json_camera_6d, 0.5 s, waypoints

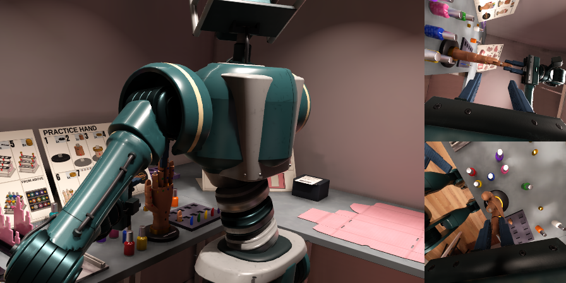R -150 60 1232, -7 98 18, -65 -19 74, 16. L -196 133 1088, 26 -16 95, 7 -98 -18, 56. Base. Camera 527, 7 -98 -18
{"right": {"position": [-0.150, 0.060, 1.232], "rotation": [-0.755, 0.063, -0.652, -0.651, -0.187, 0.736], "gripper": 0.016}, "left": {"position": [-0.196, 0.133, 1.088], "rotation": [-0.963, -0.115, 0.242, 0.072, -0.981, -0.182], "gripper": 0.056}, "base": [0.000, 0.000, 0.000]}

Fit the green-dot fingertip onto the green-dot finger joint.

{"right": {"position": [-0.150, 0.064, 1.233], "rotation": [-0.755, 0.063, -0.652, -0.651, -0.188, 0.735], "gripper": 0.008}, "left": {"position": [-0.196, 0.133, 1.088], "rotation": [-0.963, -0.116, 0.242, 0.072, -0.981, -0.182], "gripper": 0.056}, "base": [0.000, 0.000, 0.000]}
